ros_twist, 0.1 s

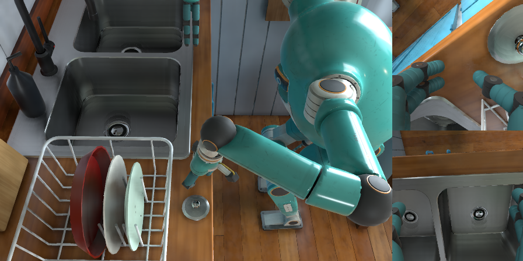R 440 -2 1117, 0 0 -100, 0 100 0, 126, tips 0 -75 146, 12 74 147, -12 74 147. L 415 382 945, 16 -15 -97, 64 77 -1, 34, tips 0 28 145, 12 -24 146, -12 -24 146. Camera 411 857 1775, 1 -60 -80, -100 -2 0

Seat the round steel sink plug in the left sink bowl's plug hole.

right_twist: {linear: {x: 0.000, y: 0.000, z: 0.000}, angular: {x: 0.00, y: 0.00, z: 0.00}}
right_gripper: {position: 0.126}
right_thumb: {thumb_x: 0.000, thumb_y: 0.000, thumb_z: 0.000}
right_index: {index_x: 0.000, index_y: 0.000, index_z: 0.000}
right_middle: {middle_x: 0.000, middle_y: 0.000, middle_z: 0.000}
left_twist: {linear: {x: 0.010, y: 0.021, z: 0.095}, angular: {x: 0.00, y: 0.00, z: 0.14}}
left_gripper: {position: 0.040}
left_thumb: {thumb_x: 0.000, thumb_y: 0.000, thumb_z: 0.000}
left_index: {index_x: 0.000, index_y: 0.000, index_z: 0.000}
left_middle: {middle_x: 0.000, middle_y: 0.000, middle_z: 0.000}
